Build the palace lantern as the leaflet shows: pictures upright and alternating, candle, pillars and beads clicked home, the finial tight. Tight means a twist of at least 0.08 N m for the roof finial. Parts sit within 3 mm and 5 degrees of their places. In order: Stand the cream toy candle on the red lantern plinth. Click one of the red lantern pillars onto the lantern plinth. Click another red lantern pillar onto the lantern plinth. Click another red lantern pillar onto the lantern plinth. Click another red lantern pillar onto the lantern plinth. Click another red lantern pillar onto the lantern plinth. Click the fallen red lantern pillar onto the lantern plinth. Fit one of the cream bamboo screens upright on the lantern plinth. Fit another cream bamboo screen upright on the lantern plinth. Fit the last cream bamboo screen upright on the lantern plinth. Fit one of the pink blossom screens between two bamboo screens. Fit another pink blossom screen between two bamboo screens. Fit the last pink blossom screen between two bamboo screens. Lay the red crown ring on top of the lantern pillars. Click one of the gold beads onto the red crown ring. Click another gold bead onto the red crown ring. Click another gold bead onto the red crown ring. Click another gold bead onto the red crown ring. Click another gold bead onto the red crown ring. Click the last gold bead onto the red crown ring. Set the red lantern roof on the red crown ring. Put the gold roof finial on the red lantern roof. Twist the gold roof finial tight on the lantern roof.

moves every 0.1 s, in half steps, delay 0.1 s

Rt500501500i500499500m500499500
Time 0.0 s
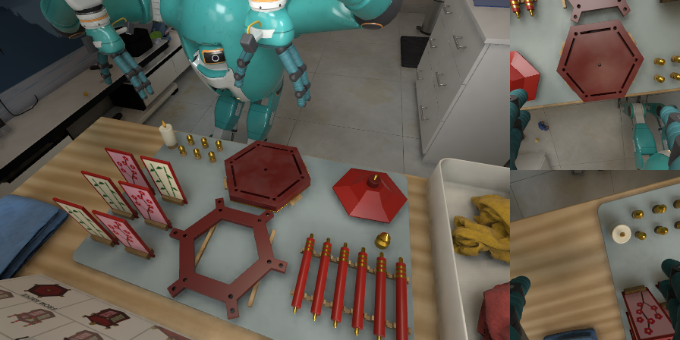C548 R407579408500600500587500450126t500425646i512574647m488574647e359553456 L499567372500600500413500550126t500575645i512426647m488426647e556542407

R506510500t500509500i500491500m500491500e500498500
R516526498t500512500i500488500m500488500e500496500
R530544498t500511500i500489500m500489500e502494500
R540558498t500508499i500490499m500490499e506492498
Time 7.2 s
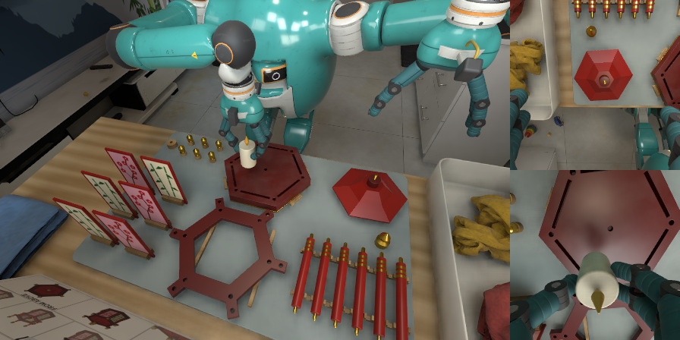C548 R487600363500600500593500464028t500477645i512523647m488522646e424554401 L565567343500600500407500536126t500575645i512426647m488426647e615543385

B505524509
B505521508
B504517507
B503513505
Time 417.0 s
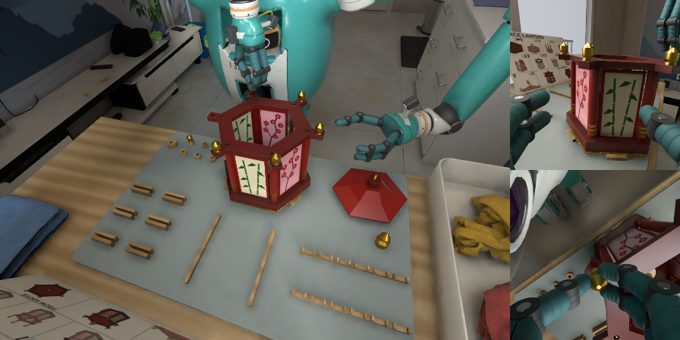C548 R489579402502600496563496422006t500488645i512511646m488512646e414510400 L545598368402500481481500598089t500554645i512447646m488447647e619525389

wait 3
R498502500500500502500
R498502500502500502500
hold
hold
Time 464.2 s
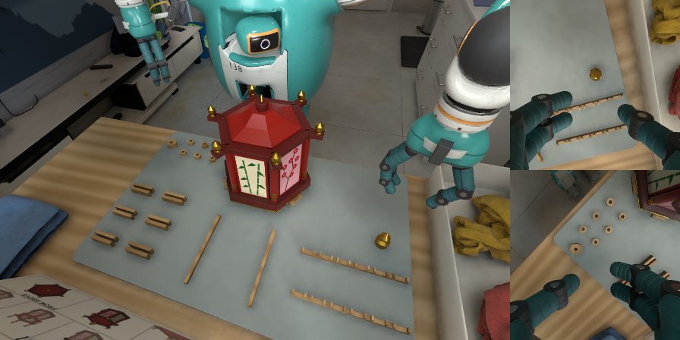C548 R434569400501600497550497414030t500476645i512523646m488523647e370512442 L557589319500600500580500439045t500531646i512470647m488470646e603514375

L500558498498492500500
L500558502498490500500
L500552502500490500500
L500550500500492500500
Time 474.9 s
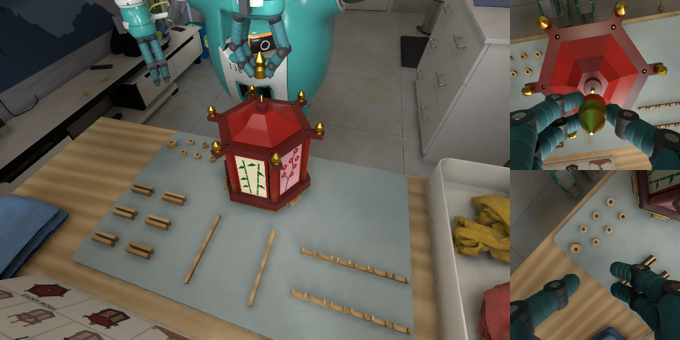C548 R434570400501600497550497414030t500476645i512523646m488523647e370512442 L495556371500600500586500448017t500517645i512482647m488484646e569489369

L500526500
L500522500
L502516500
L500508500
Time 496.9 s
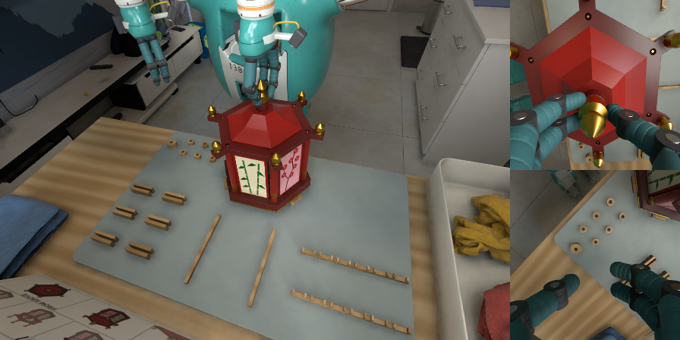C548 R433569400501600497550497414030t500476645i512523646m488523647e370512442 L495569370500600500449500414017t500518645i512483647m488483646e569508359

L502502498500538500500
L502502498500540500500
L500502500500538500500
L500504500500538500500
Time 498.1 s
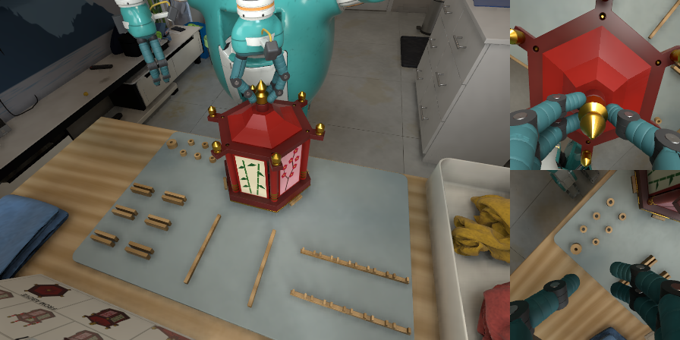C548 R434569400501600497550497414030t500476645i512523646m488523647e370512442 L495569370500600500402500483017t500518645i512483647m488484646e568513357

L500502498500538500500
L500502498500538500500
L500502498500538500500
L500502498500538500500
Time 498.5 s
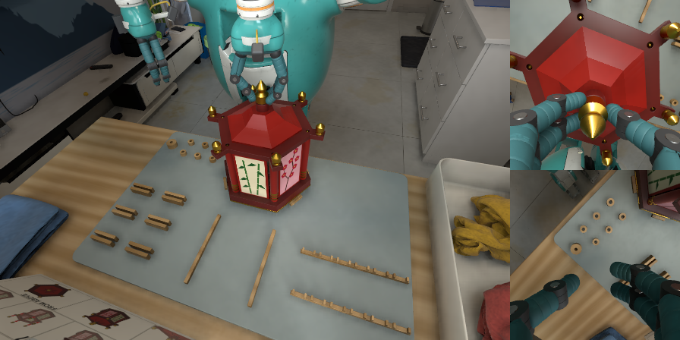C548 R434569400501600497550497414030t500476645i512523646m488523647e370512442 L495569370500600500401500511017t500518645i512483647m488484646e568515357

L500502498500540500500
L500502498500540500500
L500502498500538500500
L500502498500538500500
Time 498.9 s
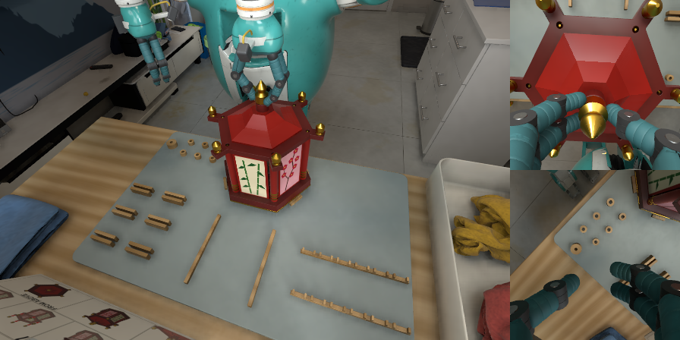C548 R434569400501600497550497414030t500476645i512523646m488523647e370512442 L495569370501600500408500540017t500518645i512483647m488484646e568517356

L500502498500538500500
L500502498500538500500
L500502498500538500500
L500502498500538500500
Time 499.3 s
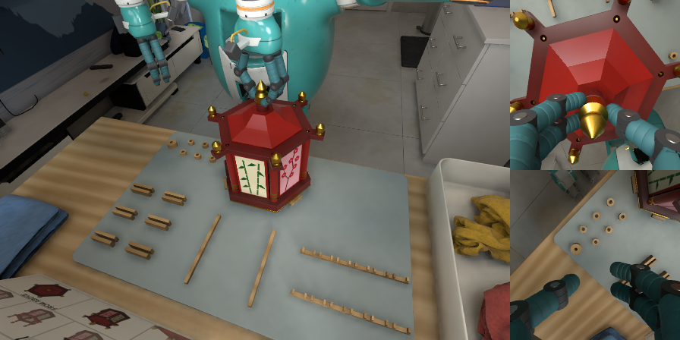C548 R434569400501600497550497414030t500476645i512523646m488523647e370512442 L495569370501600500421500561017t500518645i512483647m488484646e567518356

L500502498500538500500
L500502498500538500500
L500502498500538500500
L500502498500538500500
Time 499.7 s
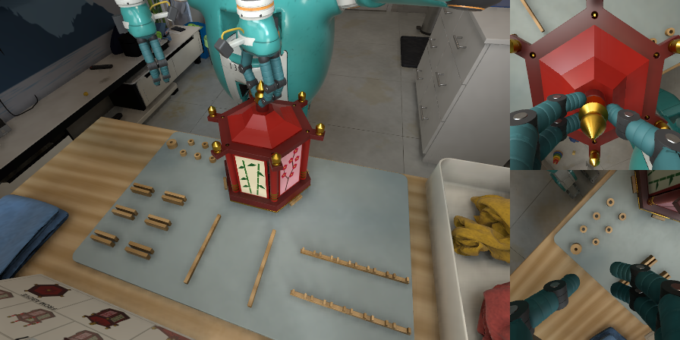C548 R434569400501600497550497414030t500476645i512523646m488523647e370512442 L495569371501600501442500581017t500518645i512483646m488484646e567520356

L500502498500540500500
L500502498500540500500i500507498
L500502498500538500500
L500502498500538500500
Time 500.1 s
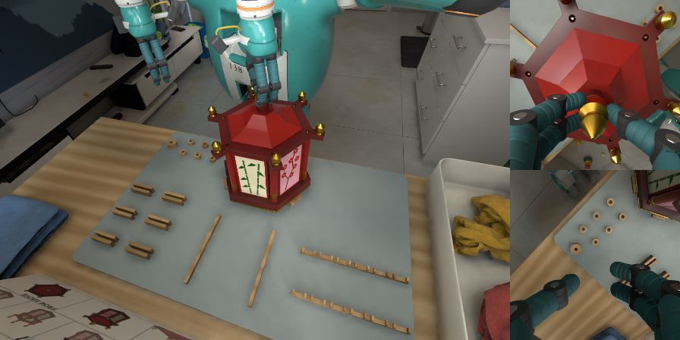C548 R434569400501600497550497414030t500476645i512523646m488523647e370512442 L495569371501600500471500596017t500518645i512483647m488484646e567522355

L500502498500538500500
L500502498500538502500
L500502498500538502500
L498502498500538500500
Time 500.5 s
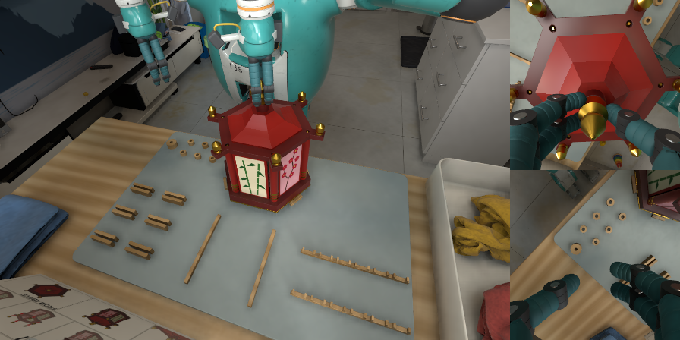C548 R434569400501600497550497414030t500476645i512523646m488523647e370512442 L495569371500600500499500600017t500518645i512483647m488484646e567523355

L498502498500538500500
L498502498500538500500
L500502498500540500500
L500502498500540500500
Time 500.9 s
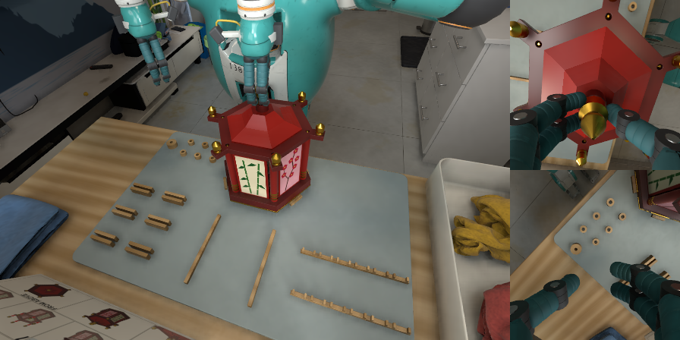C548 R434569400501600497550497414030t500476645i512523646m488523647e370512442 L495569371501600500524499597017t500518645i512483647m488484646e566525354

L500502500500538500500
L498502500500538500500
L498502498500538500500
L500502498500538500500
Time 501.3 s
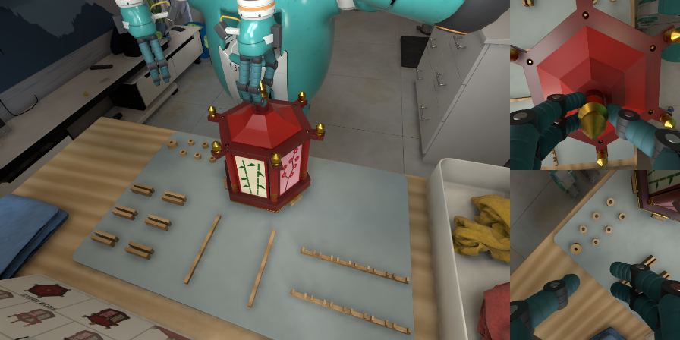C548 R434569400501600497550497414030t500476645i512523646m488523647e370512442 L495569371501600500554499584017t500518645i512483647m488484646e566527354

L500502500500538500500
L498502500500538500500
L498502500500540500500
L500502500500540500500
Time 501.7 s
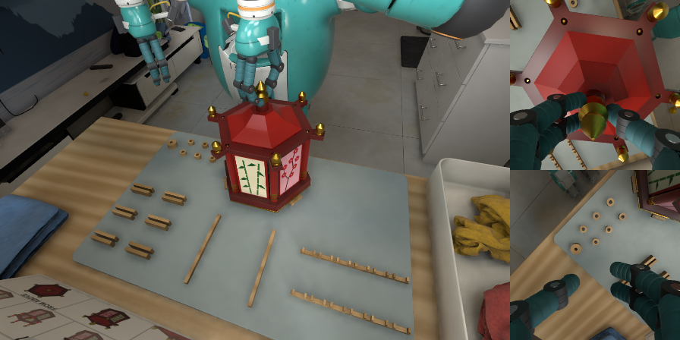C548 R434569400501600497550497414030t500476645i512523646m488523647e370512442 L495569371501600500573499568017t500518645i512483647m488484646e566528354

L498502500500538500500
L498502500500538500500
L498502500502538500500
L500502500502538500500
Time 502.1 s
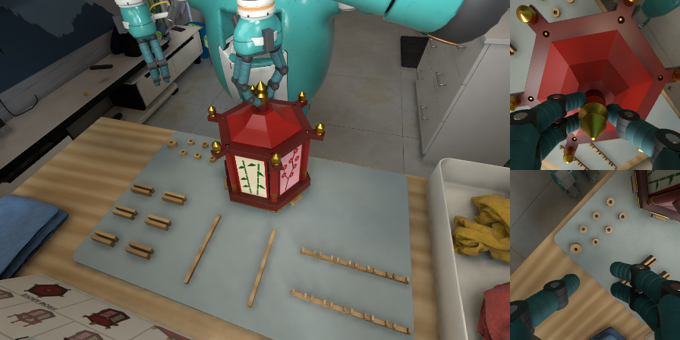C548 R434569400501600497550497414030t500476645i512523646m488523647e370512442 L495569371501600500591499541017t500518645i512483647m488484646e565530354

L500502500500532500500
hold
L498502500500504500500
hold
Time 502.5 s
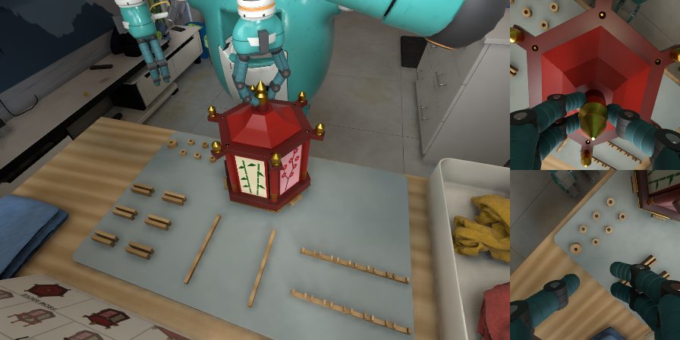C548 R434569400501600497550497414030t500476645i512523646m488523647e370512442 L495569371501600500597499524017t500518645i512483647m488484646e565531353

hold
L500500500t500494498i500504499m500504499
Lt500499500i500501500m500501500e504488502
L498500500t500501500i500499500m500499500
Lt500503500i500497500m500497500
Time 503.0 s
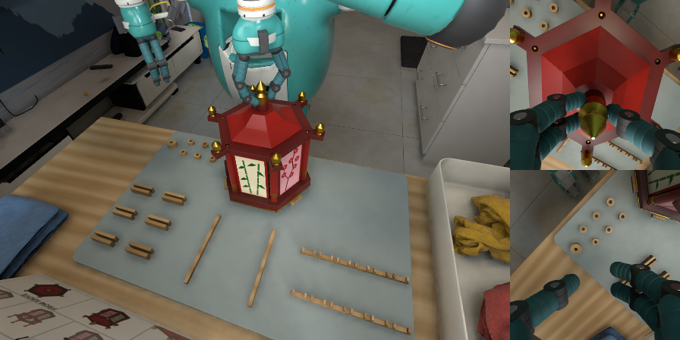C548 R434569400501600497550497414030t500476645i512523646m488523647e370512442 L495569371501600500597499524018t500519646i512483647m488483646e565530354

L498498498500500502500t500503500i500496500m500496500e506492502
L500496498500496502500t500507500i500492500m500493500
L500498498500476502500t500512500i500488500m500489500e508484504
L500500500500452500500t500509500m500490500
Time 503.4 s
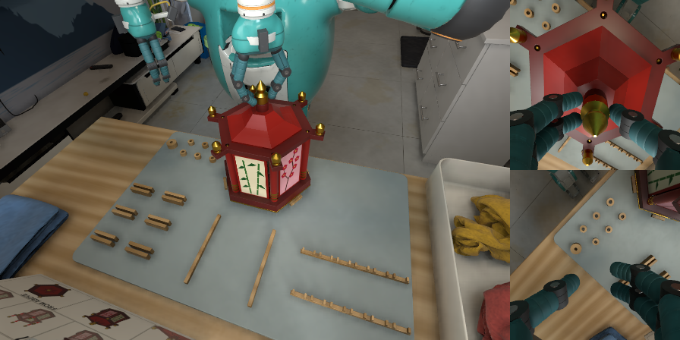C548 R434569400501600496550497414030t500476645i512523646m488523647e370512442 L495568370500600500596500527030t500525646i512477647m488478646e566527354

L500498500500424500500
L500500500500402500500
L500500500500392500500
L500500500500390500500e506480504
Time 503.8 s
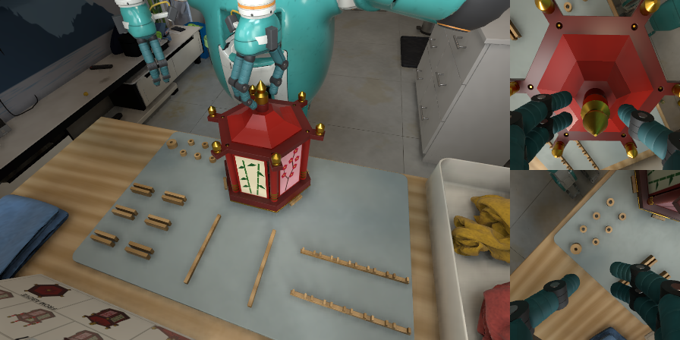C548 R434569400501600497550497414030t500476645i512523646m488523647e370512442 L495568370500600500572500570045t500532646i512469647m488469646e567525355

L500500500500388500500
L500500500500390500500
L500500500502390500500
L500500500500390500500e506478506
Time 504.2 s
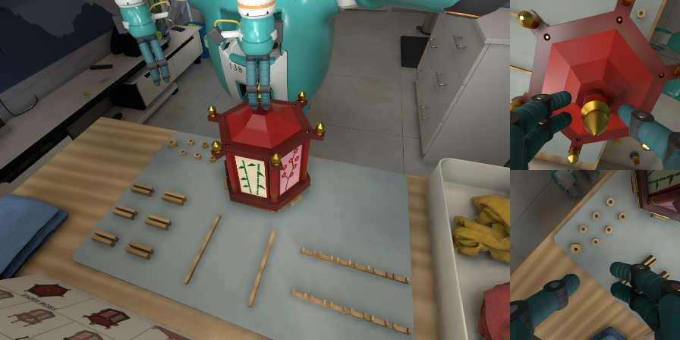C548 R434569400501600497550497414030t500476645i512523646m488523647e370512442 L495568370500600500488500599046t500532646i512469647m488469646e568520355

L500500500500390500500
L500500500500390500500
L500502500500388500500
L500500500500390500500e504480506
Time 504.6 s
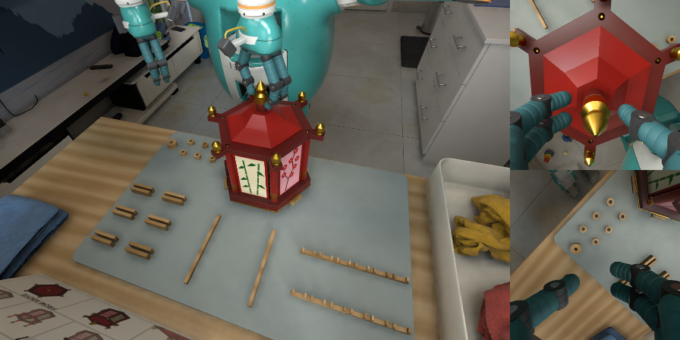C548 R434569400501600497550497414030t500476645i512523646m488523647e370512442 L495568370500600500425500567046t500532646i512469647m488469646e568517356

L500500500500390500500
L500500500500390500500
L500500500500390500500
L500500500500390500500e504478506
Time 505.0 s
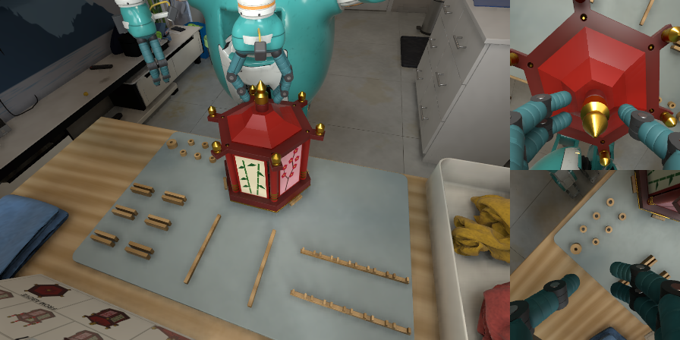C548 R434569400501600497550497414030t500476645i512523646m488523647e370512442 L495568370500600500402500481046t500532646i512469647m488469646e569513358

L500500500500390500500
L500500500502390500500
L500498500502390500500
L500500500500390500500e502478510
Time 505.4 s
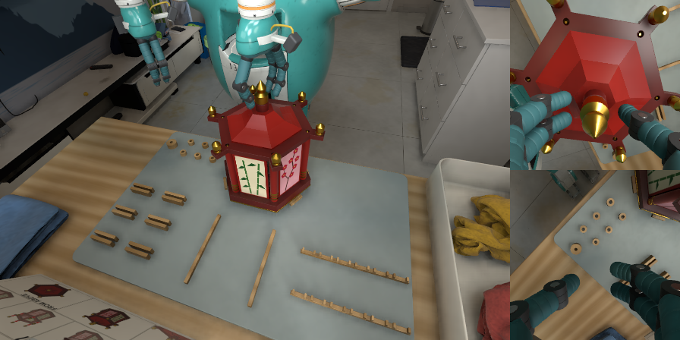C548 R434569400501600497550497414030t500476645i512523646m488523647e370512442 L495568370500600500439500421046t500532646i512469647m488469646e569509359

L500500500500388500500
L500498500500390500500
L500504500502390500500
L500500500500392500500e500478508
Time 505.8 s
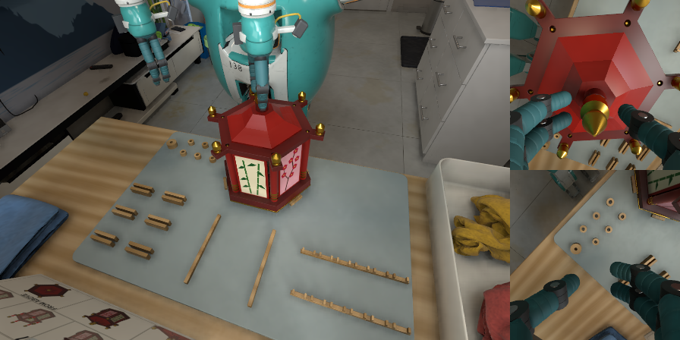C548 R434569400501600497550497414030t500476645i512523646m488523647e370512442 L495568370500600500516500401046t500532646i512469647m488469646e569505361

L500498500500404500500
L502498500500422500500
L502498498500446500500
L502502498502466500500
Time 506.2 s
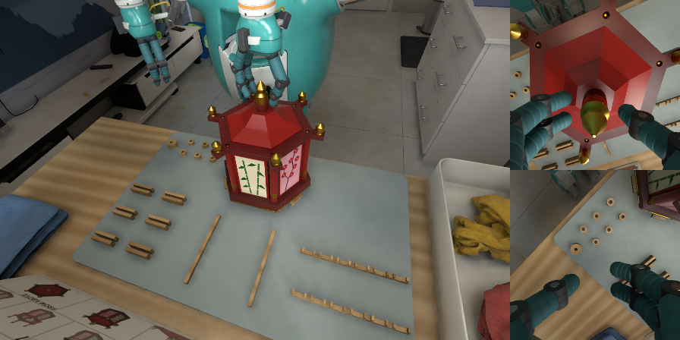C548 R434569400501600496550496414030t500476645i512523646m488523647e370512442 L495568370499600500579500439046t500532646i512469647m488469646e570501362

L500500498500484500500
hold
hold
hold
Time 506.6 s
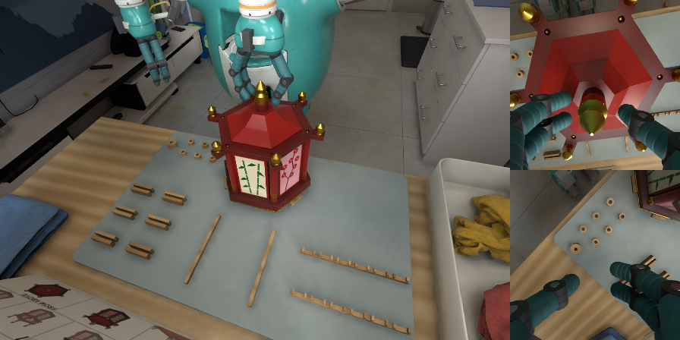C548 R434569400501600497550497414030t500476645i512523646m488523647e370512442 L495568370499600500586500448046t500532646i512469647m488469646e570501362

L500502502t500494500i500506500m500505500
hold
Lt500494500i500506500m500505500
Lt500494500i500506500m500505500
Lt500494500i500506500m500505500
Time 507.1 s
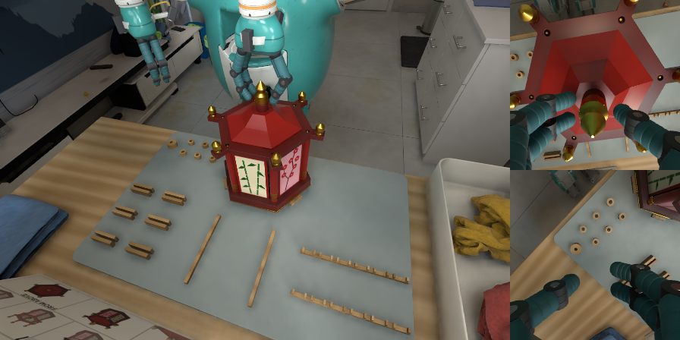C548 R434569400501600497550497414030t500476645i512523646m488523647e370512442 L495568370499600500585500448034t500526646i512475647m488474646e570501362

Lt500494500i500506500m500505500
Lt500494500i500506500m500505500
Lt500494500i500506500m500505500
Lt500499499i500503499m500505500
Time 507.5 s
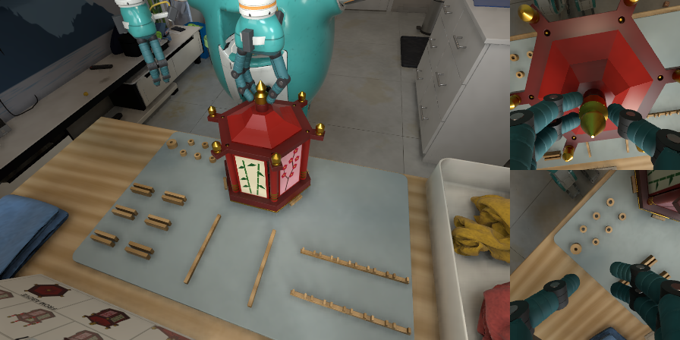C548 R434569400501600497550497414030t500476645i512523646m488523647e370512442 L495568370500600500585500448022t500519646i512481647m488480646e570501362

Lt500500499i500501499m500505500
Lt500497499i500503499m500501500
Lt500491498i500506499m500502499
L502500500t500487496i500509498m500505498
Lt500489496
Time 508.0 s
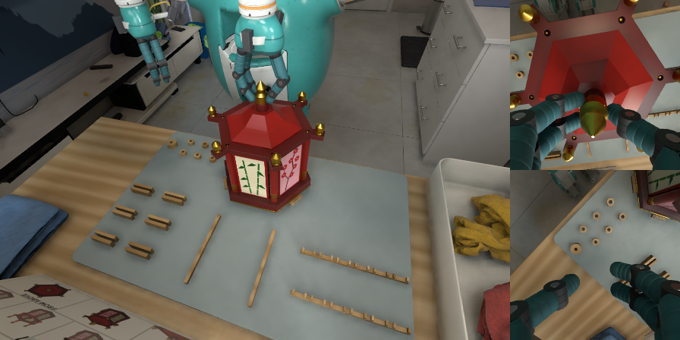C548 R434569400501600497550497414030t500476645i512523646m488523647e370512442 L495568370500600500585500448019t500518646i512482647m488482647e570501362

Lm500506498
Lt500491497
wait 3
L500500500500502500500
L500502500500506500500
L500502500500510500500
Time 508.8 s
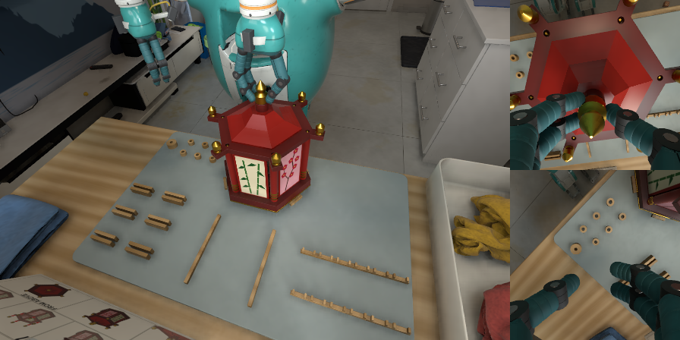C548 R434569400501600497550497414030t500476645i512523646m488523647e370512442 L496568370499600500585500447018t500517646i512482647m488482647e570501362

L500502500500514500500
L500502500500520500500
L500502500500526500500i500508497m500506498
L500502500500530500500t500489496i500509497m500507498
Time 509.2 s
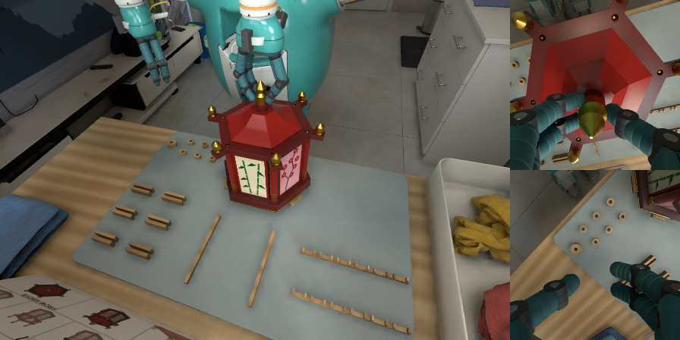C548 R434569400501600497550497414030t500476645i512523646m488523647e370512442 L496569370499600500577501437018t500517646i512482647m488482646e570502362

L500502500500534500500t500488495i500510496m500508497
L500502500500538500500t500487495m500509497
L500502502500540500500i500510496
L500502502500538500500
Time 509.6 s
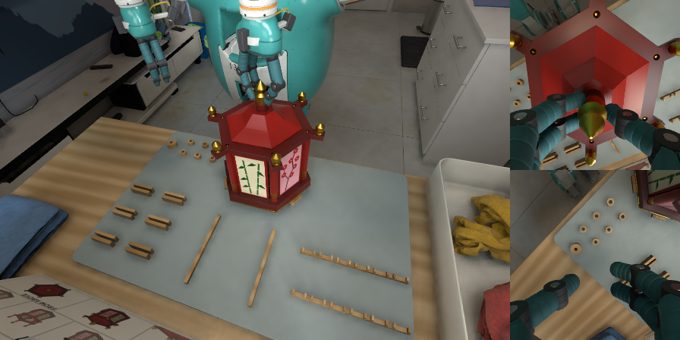C548 R434569400501600497550497414030t500476645i512523646m488523647e370512442 L495569370499600500558501419017t500517646i512483647m488483646e570504361

L500502500500538500500
L500502500500538500500
L500502500500540500500
L500502500500540500500
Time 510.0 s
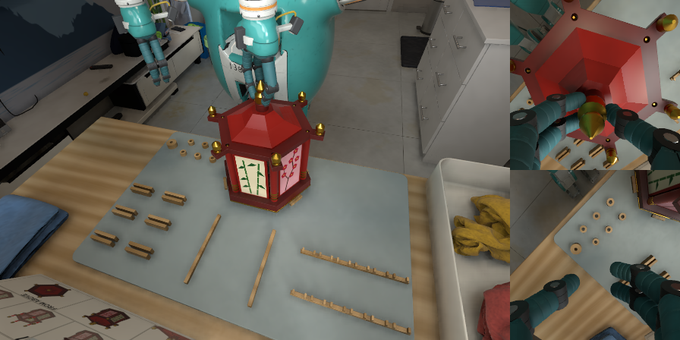C548 R434569400501600497550497414030t500476645i512523646m488523647e370512442 L495569370499600500536501407017t500517646i512483647m488483646e570505361

L500502500500538500500
L500500500500538498500
L500502500500538498500
L500502500500538500500t500490496i500509497m500507497
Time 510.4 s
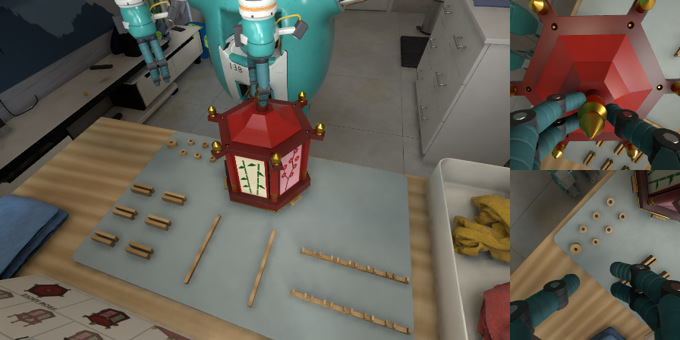C548 R434569400501600497550497414030t500476645i512523646m488523647e370512442 L495569370500600501504501400017t500517646i512483647m488483646e569507360

L500502500500538502500t500491497i500508498m500506498
L500502500498538500500t500490496i500509497m500507497
L500500500498538500500t500488496i500510497m500508497
L500502500500540500500m500509497
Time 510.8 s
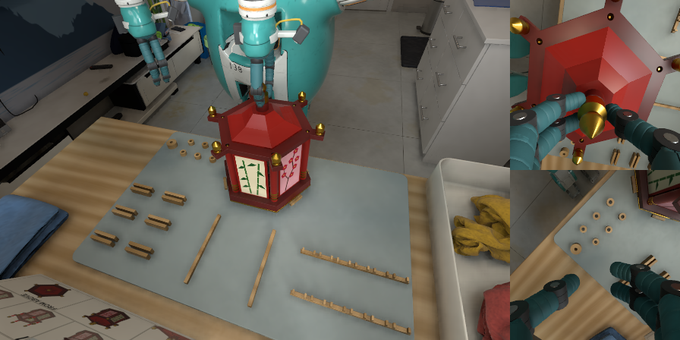C548 R434569400501600497550497414030t500476645i512523646m488523647e370512442 L495569370499600500480500402017t500517646i512483647m488482646e569509359

L500502500500540500500t500490496i500509497m500507498
L500502500500538500500t500491497i500508498
L500502500500538500500t500490496i500509497
L500502500500538500500t500488496i500510497m500508497
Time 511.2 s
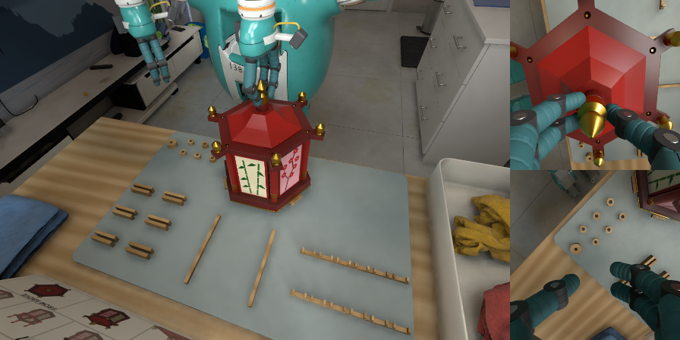C548 R434569400501600497550497414030t500476645i512523646m488523647e370512442 L495569370499600500452500412017t500517646i512483647m488483646e569510359

L500502500500538500500t500488495m500509497
L500502500500538500500
L500500500500538500500
L500502500500538500500
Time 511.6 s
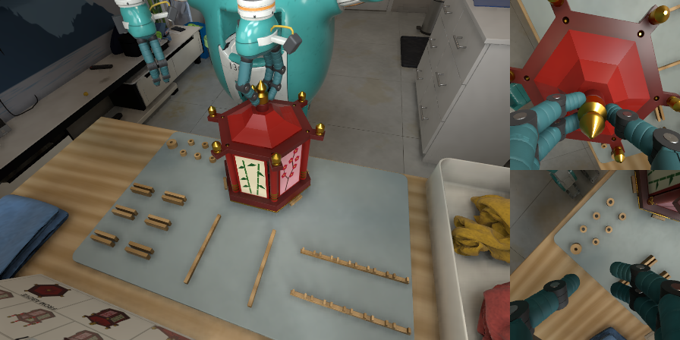C548 R434569400501600497550497414030t500476645i512523646m488523647e370512442 L495569370499600500427500432017t500517645i512483647m488483646e569512358

L500502500500538500500t500490496i500509497m500507497
L500502500500540500500t500491497i500508498m500507498
L500500500500540500500t500490496i500509497
L500502500500538500500t500488496i500510497m500508498
